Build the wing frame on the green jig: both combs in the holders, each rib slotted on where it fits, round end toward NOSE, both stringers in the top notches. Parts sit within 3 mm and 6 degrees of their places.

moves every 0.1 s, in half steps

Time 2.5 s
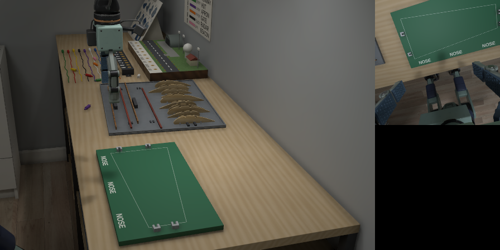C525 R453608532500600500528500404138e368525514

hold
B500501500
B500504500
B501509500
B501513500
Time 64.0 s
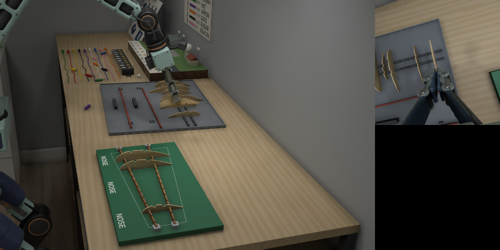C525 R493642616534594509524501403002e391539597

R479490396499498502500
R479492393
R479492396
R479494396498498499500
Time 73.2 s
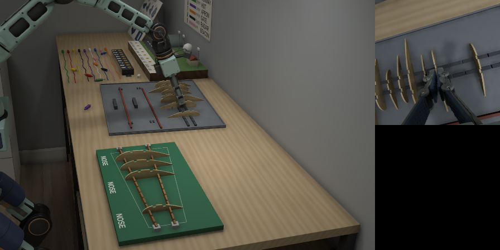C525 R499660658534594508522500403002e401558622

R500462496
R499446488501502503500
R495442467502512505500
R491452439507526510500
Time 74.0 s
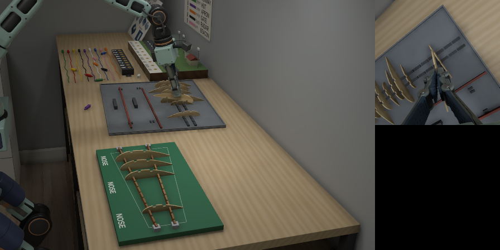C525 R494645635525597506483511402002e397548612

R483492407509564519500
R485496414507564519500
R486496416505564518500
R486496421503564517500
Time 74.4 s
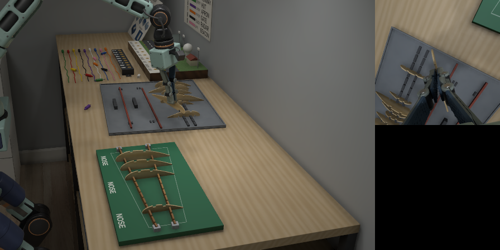C525 R491643615514599503437511423002e398547607

R487498423501564516500
R487500423500564515500
R486498425500564515500
R488498426498564514500e519518498
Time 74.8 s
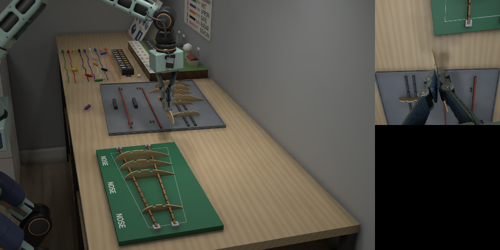C525 R488643599503600500407503462002e401549605

R488500426496564514500
R488500426492566512500
R486500421490566513500
R486502421490566513500
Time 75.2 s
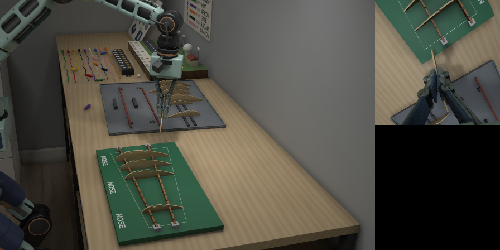C525 R485643582493600497401493511002e406553604

R486504421490564513500
R486502421488564512500
R486504416484564510500
R485506412482564510500
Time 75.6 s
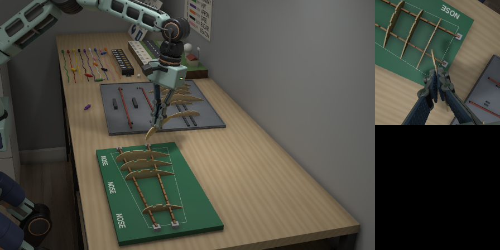C525 R481643565482598494419488557002e413560599

R482506406482562510500
R481508401481560509500
R482512399479556508500
R484520405481550507500
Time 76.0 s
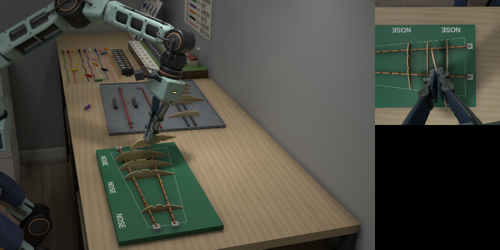C525 R477645544472596491453494588002e420568591

R487528423487536505500
R489536447490522502500
R494536469493510501500
R497532488
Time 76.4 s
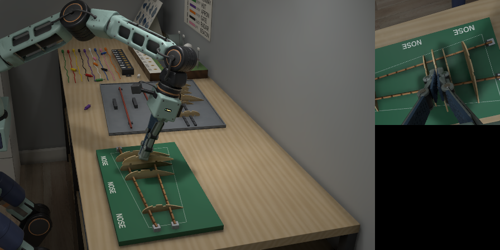C525 R475652531467594491472500596002e424575585

R500522496
hold
hold
hold
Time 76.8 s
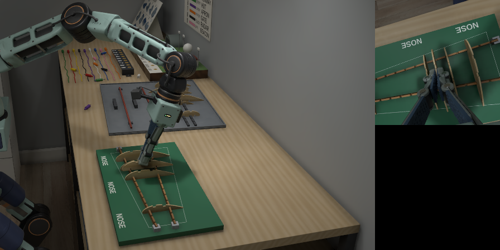C525 R475655531467594490472500596002e425576585

R501502503501500498500
R502506505
R500510504
R501514503
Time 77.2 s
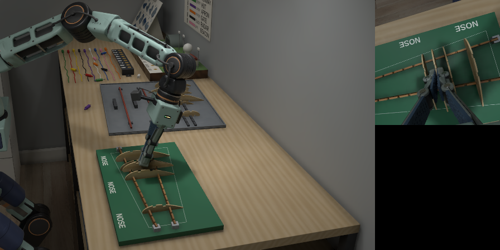C525 R475656531468594490472500596002e425576585

R500514500
R500512500
R500510500
R500508500
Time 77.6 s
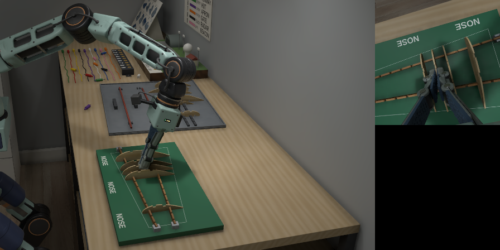C525 R475659531468594490472500596002e425577586

hold
hold
R500502500500500500514
R500502500500500500503
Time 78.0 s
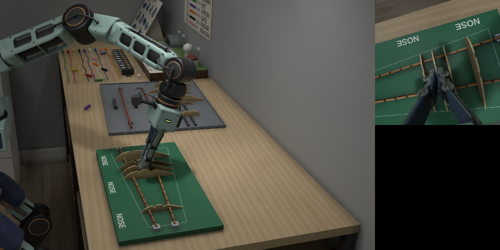C525 R475659531468594490471500596003e425577586

R500494500
R500480500
R501464507501498498500
R504450520503494497500
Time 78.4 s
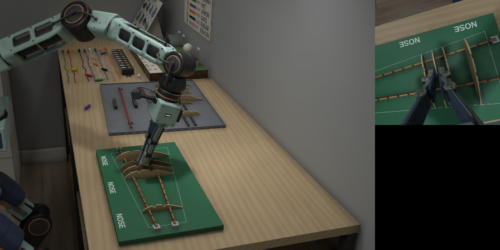C525 R475654532469594490471500596008e424575586

R506452545508484497500
R511466573511470494500
R514482594514456493500e471460553
R516490604518446490500e467460553
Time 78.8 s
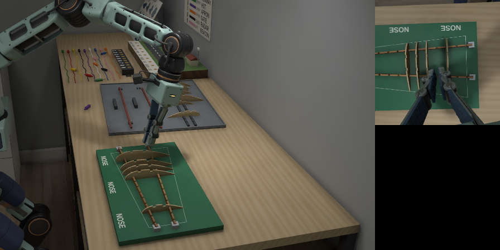C525 R478647549475597492447494585008e419566593

R517496602518442489500
R516498600519438487500
R514500594517436488500
R514500590513436486500
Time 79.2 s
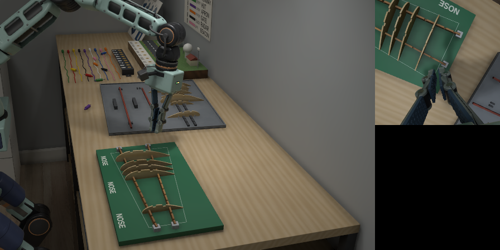C525 R481647570488599495414492550008e411558602

R514498585511438485500
R513496583509436484500
R512498578508436484500
R512498578506436483500
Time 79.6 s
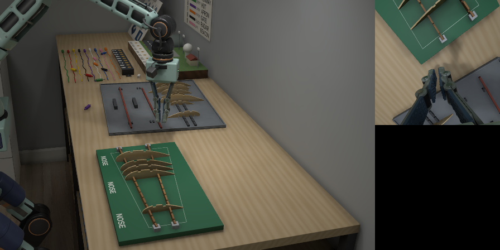C525 R484647588501600498400501504008e402550605

R513498577503438484500
R512498578501436483500
R511498577499436482500
R511498576498438481500
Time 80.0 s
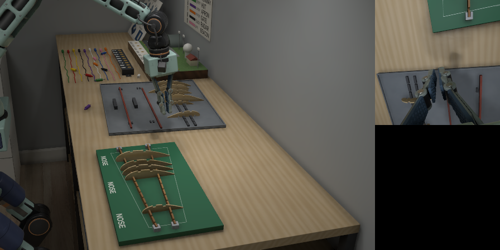C525 R487646605514599502411514457008e396545607

R513498581496436480500
R512498578493438481500
R513498583491438481500
R513498583489438480500
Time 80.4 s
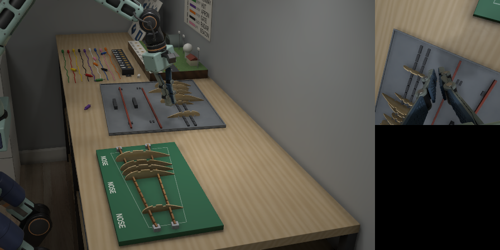C525 R490646622526596505443520421008e392543609

R513498587487438476500
R513498592485440475500
R514498594484442477500
R517498602481442478500
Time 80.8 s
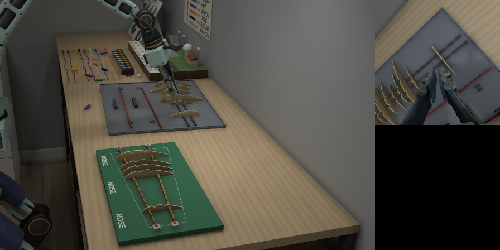C525 R493646642539592509487515402008e390543613

R516502600481448478500
R514508599482454481500
R512516580487466485500
R509526561492476490500
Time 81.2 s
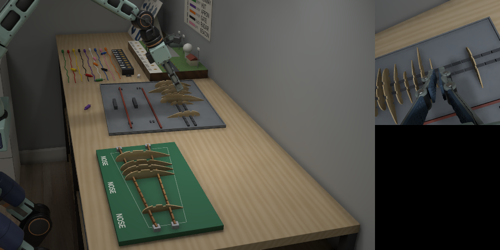C525 R496648662547587511519502402008e390548621

R507530538494486493500
R503526517
R500520504
hold
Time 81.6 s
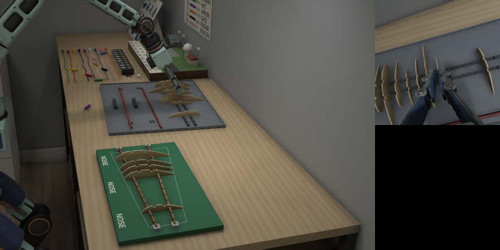C525 R497653665548587511523500403008e392551625

hold
hold
R500510500
R500522500
R500530500
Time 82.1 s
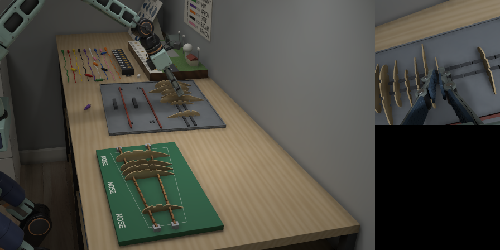C525 R497655665548587511523500403008e393552625

R501530498
R500526500
R500522500
hold
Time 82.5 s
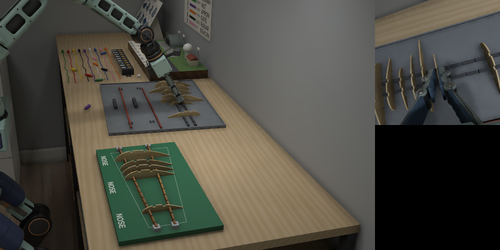C525 R497661665548587511523500403008e394555626

R500502500
hold
hold
R500500500500500500492
hold
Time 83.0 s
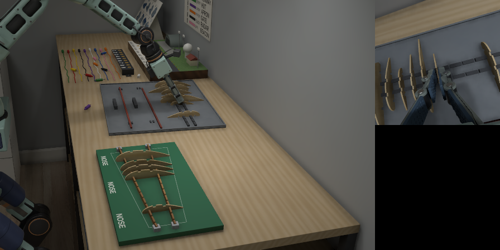C525 R497661665549587511523500403008e395555626

hold
hold
hold
hold
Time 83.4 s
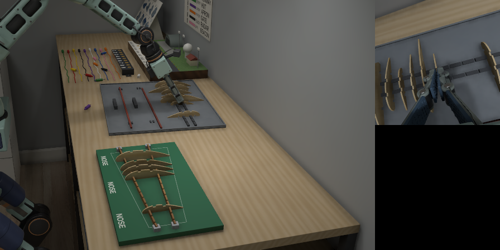C525 R497661665549587511523500403002e395555626

R500498500
R500486500
R501470498
R499452493
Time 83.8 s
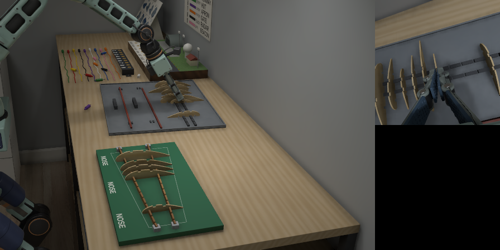C525 R497658665549587511523500403002e394553626

R500444480
R500452452
R498468422
R496484403
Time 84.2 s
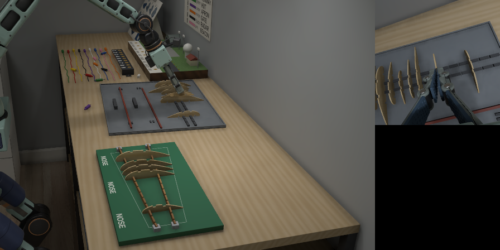C525 R496649655549587511523500403002e391546618

R496494395500498500500
R496500393
R498500389
R497498391499500502500
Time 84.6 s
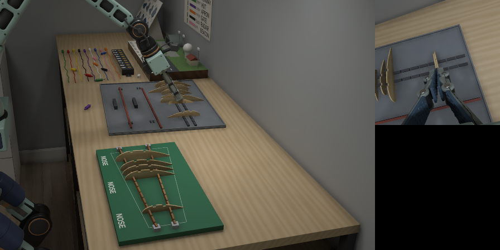C525 R496648632549586512523500403002e390540604

R496500393
R496500388
R498500389
R497500391499498502500
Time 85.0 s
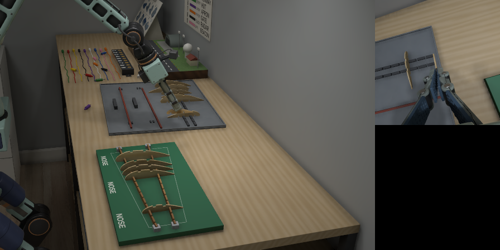C525 R495648608549587512523500403002e389537590

R495500390
R497498391
R496500393e495500445
R497502391500498500500e496502446
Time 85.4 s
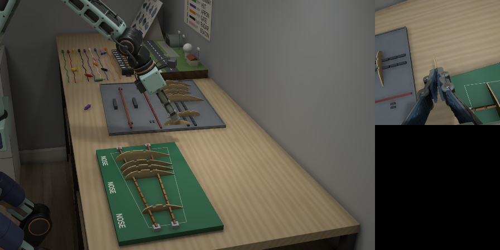C525 R494648584548587512524500403002e388536576

R496500393e496504446
R497500391e497508444
R497500391e499510445
R498500389500498500500e500512447
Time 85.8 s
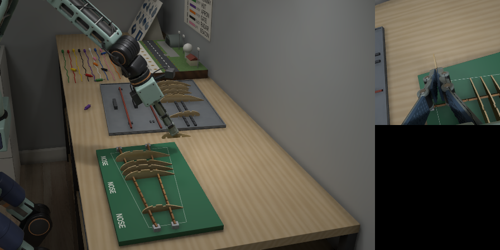C525 R493648564548587512525500403002e387538564

R498500394
R497500391
R497500391
R497500391
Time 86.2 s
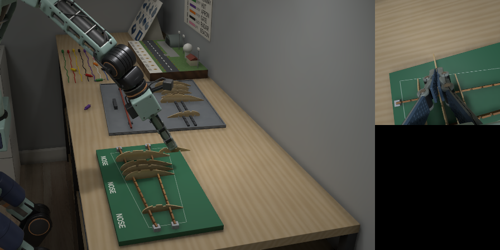C525 R492647537547587513527500404002e388542553

R496500393
R496500388500498500500
R497500391
R498502389
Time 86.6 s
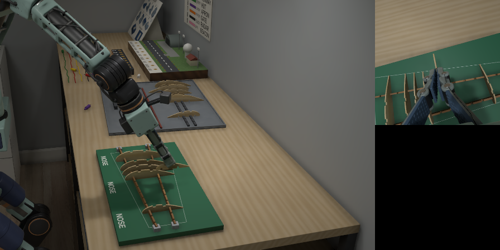C525 R491647513547587514528501404002e389548542

R497502391
R498500394
R497500391498500499500
R497506397
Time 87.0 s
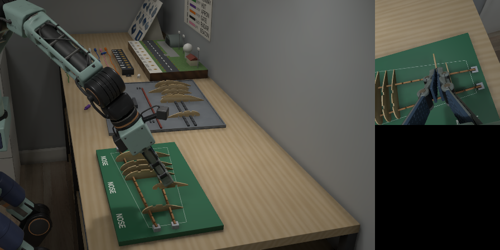C525 R490647490547587514528501404002e392558530

R496514408
R499522429
R501530450
R500530471
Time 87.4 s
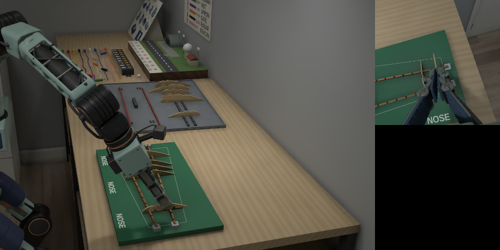C525 R490652474547587514528500404002e394570522

R499524488
R501512498
hold
hold
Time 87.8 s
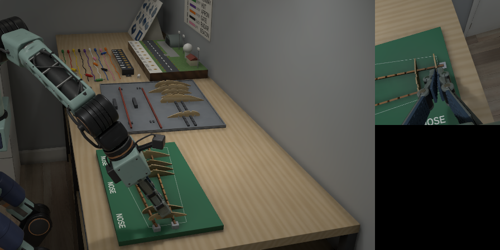C525 R490655472547587514528500404002e395572521

hold
R500504500502498501500
R500508500
R500512500
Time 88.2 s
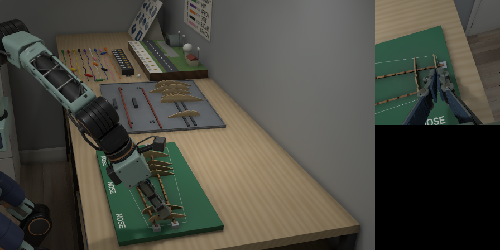C525 R490656472546587515529501404002e395574520

R500512500
R500514500
R500512500
R500510500
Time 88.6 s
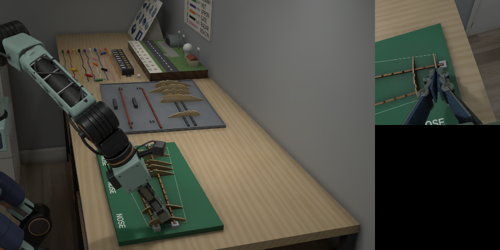C525 R490659472547587515529501404002e395575520

R500508500
hold
hold
R500502500500500500514
R500502500500500500505
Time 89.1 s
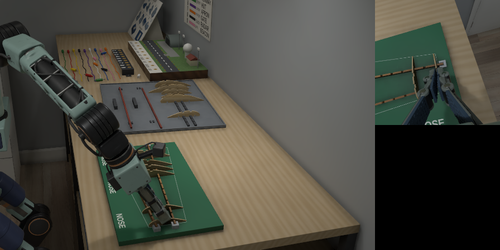C525 R490660472547587515529501404004e395575519

hold
hold
R500496500
R500486500
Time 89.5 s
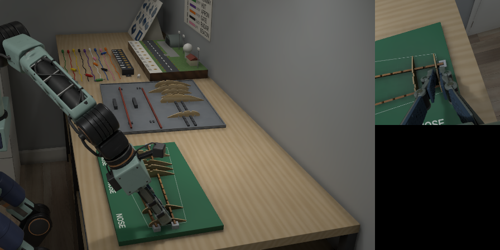C525 R490660472547587515529501404011e395575519

R500472504
R500460524
R502458549
R503466576499500502500
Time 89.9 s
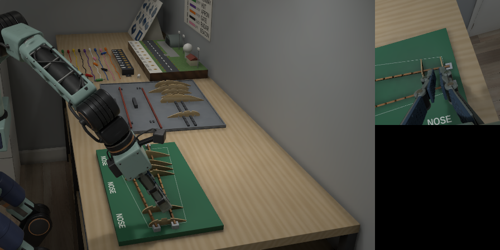C525 R490652477547587514529500404011e394568523

R502480596
R503490609501500503500
R502494611500500504500
R502496611
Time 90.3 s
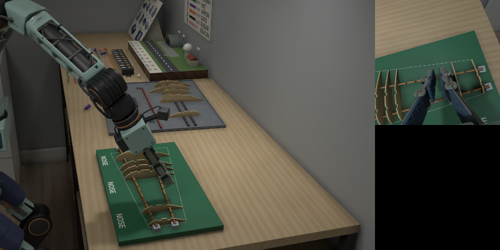C525 R491649500546588514528501404011e391554535

R501496608
R502496611501500503500
R503496609500502504500
R503496609
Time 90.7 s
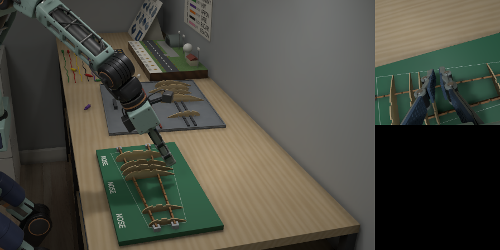C525 R491649520545589513528501404011e390545547

R502496611498500504500
R502496611498500504500
R501496608500500504500
R501496608500500504500
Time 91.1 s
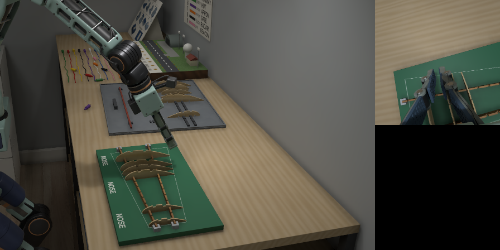C525 R492648547542590512527500404011e389540559

R503496609
R504496612499502502500
R501496608500502504500
R502496606
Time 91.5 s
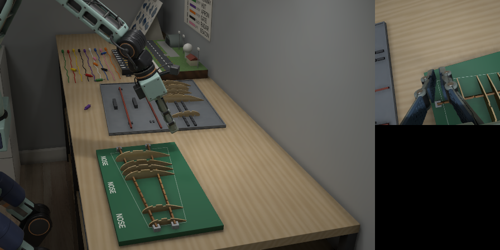C525 R493647571540591511526501403011e390538572

R502498606498500504500
R503498609498500504500
R503496609
R502498611501502503500
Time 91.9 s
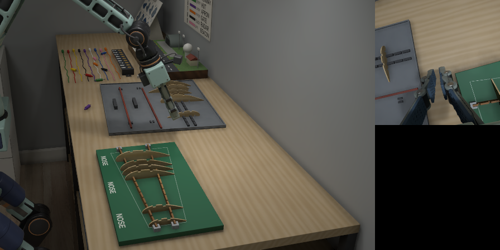C525 R493646595538592510525500403011e391538583

R504498612500502504500
R503498609
R504496607499500502500
R501498608499502502500
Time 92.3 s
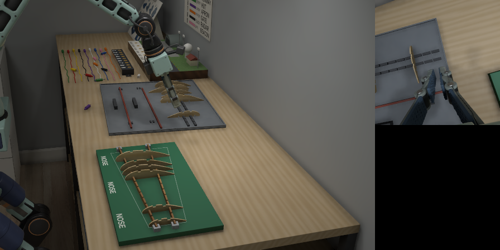C525 R494645619536593510524501403011e393540595

R502500611
R504500607499500502500
R505498610499500502500
R502500611
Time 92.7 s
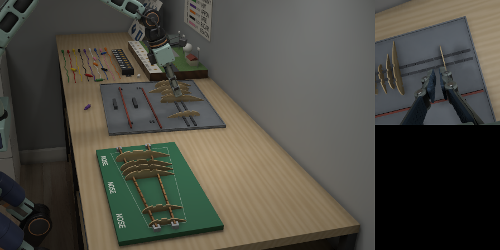C525 R495645643534593508523500403011e396545607

R502500606502500501500
R503504603501500503500
R503514594
R501524575
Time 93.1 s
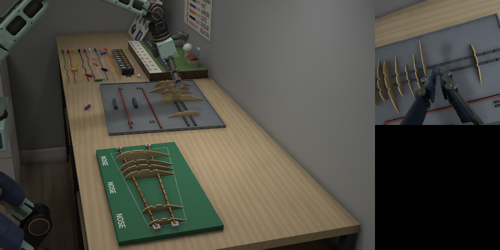C525 R495647665533594508523500403011e399554619

R501530551
R503530528
R501524512
R499512502
